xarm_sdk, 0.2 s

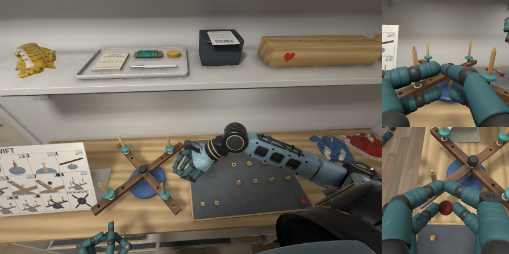R 384 -108 241, 23 69 -68, 95 -31 1, 0, tips 19 -8 128, 19 5 127, -19 17 131, -19 -16 131. L 320 134 193, 89 -42 16, -43 -90 0, 0, tips 1 0 133, 19 -13 105, -19 -13 106, -19 13 105. Base. Head -24 46. Camera 124 -34 724, 64 -28 -72, -41 -91 0
right.set_servo_cartesian([384.0, -107.7, 241.0, 179.3, -47.0, 72.7])
right.set_gripper_position(0)
right.move_thumb(18.6, -7.9, 128.1)
right.move_index(18.6, 5.4, 127.3)
right.move_middle(-18.6, 16.7, 130.7)
right.move_ring(-18.6, -15.8, 130.7)
left.set_servo_cartesian([319.6, 134.1, 192.7, 1.3, -80.8, 153.2])
left.set_gripper_position(0)
left.move_thumb(0.9, -0.5, 132.5)
left.move_index(18.6, -12.7, 105.3)
left.move_middle(-18.6, -12.7, 106.0)
left.move_ring(-18.6, 12.7, 105.4)
base.move(0.0, 0.0, 0.0)
head.move(-24.0, 45.8)

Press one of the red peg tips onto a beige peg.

right.set_servo_cartesian([378.3, -64.3, 247.6, 179.7, -47.0, 78.4])
right.move_thumb(18.6, -6.6, 127.2)
right.move_index(18.6, 3.3, 126.2)
right.move_middle(-18.6, 3.1, 125.6)
right.move_ring(-18.6, -2.3, 125.6)
left.set_servo_cartesian([319.7, 134.4, 192.6, 1.3, -80.7, 153.2])
left.set_gripper_position(3)
left.move_thumb(0.8, -0.5, 132.5)
left.move_index(18.6, -12.8, 105.2)
left.move_ring(-18.6, 13.1, 105.6)
base.move(0.1, 0.0, 0.0)
